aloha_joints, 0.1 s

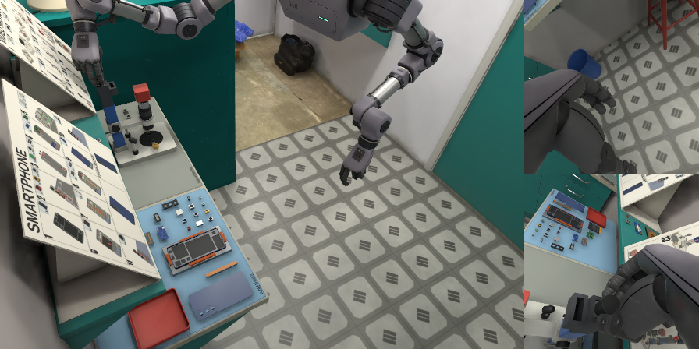R joints 47 24 72 52 -100 -52, 623 -375 1176, -1 -1 -100, 57 82 -1, 20, tips 14 28 124, 22 64 126, 5 64 125, -11 40 60, -27 37 55. L joints -58 7 127 -1 -52 0, 80 304 900, -34 10 -94, -94 7 34, 79, tips 15 0 124, 25 -93 125, 5 -94 126, -11 -40 66, -27 -38 59. Torso joints 640. Base. Camera 984 699 1857, -50 -47 -73, -72 69 5
[-1.010, 0.117, 2.211, -0.010, -0.903, -0.001, 0.82, 0.015, 0.000, 0.124, 0.025, -0.093, 0.125, 0.005, -0.094, 0.126, -0.011, -0.040, 0.066, -0.027, -0.038, 0.059, 0.818, 0.420, 1.260, 0.902, -1.749, -0.902, 0.21, 0.014, 0.028, 0.124, 0.022, 0.064, 0.126, 0.005, 0.064, 0.125, -0.011, 0.040, 0.060, -0.027, 0.037, 0.055, 0.640, 0.000, 0.000, 0.000]

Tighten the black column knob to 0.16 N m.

[-1.011, 0.116, 2.211, -0.010, -0.901, -0.002, 0.82, 0.015, 0.000, 0.124, 0.025, -0.094, 0.125, 0.005, -0.094, 0.126, -0.012, -0.041, 0.065, -0.027, -0.038, 0.060, 0.672, 0.406, 1.500, 0.706, -1.604, -0.448, 0.06, 0.016, 0.041, 0.121, 0.021, 0.055, 0.123, 0.005, 0.058, 0.123, -0.011, 0.041, 0.058, -0.027, 0.038, 0.053, 0.640, 0.000, 0.000, 0.000]
